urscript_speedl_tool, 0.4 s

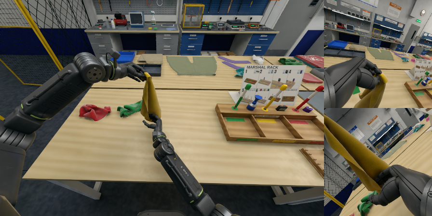R -77 493 408, -81 9 59, 59 -1 81, 35, tips 13 15 104, 18 63 106, 3 64 105, -11 64 102, -24 66 92. L -70 257 441, 82 57 5, 7 0 -100, 0, tips 10 -45 99, 20 -43 104, 3 -52 105, -11 -44 102, -23 -46 92. Base. Head 0 45. Camera 636, 0 71 71, 100 0 0

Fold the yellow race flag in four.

speedl(in_tool([0.000, -0.001, 0.000, 0.00, -0.01, 0.01]), a=5) # right
rq_move(142) # right
set_thumb([0.000, 0.000, 0.000]) # right
set_index([0.000, 0.000, 0.000]) # right
set_middle([0.000, 0.000, 0.000]) # right
set_ring([0.000, 0.000, 0.000]) # right
set_little([0.000, 0.000, 0.000]) # right
speedl(in_tool([0.000, 0.000, 0.000, 0.00, 0.00, 0.00]), a=5) # left
rq_move(255) # left
set_thumb([0.000, 0.000, 0.000]) # left
set_index([0.000, 0.000, 0.000]) # left
set_middle([0.000, 0.000, 0.000]) # left
set_ring([0.000, 0.000, 0.000]) # left
set_little([0.000, 0.000, 0.000]) # left
set_base([0.000, 0.000, 0.000])
set_head([0.00, 0.00])
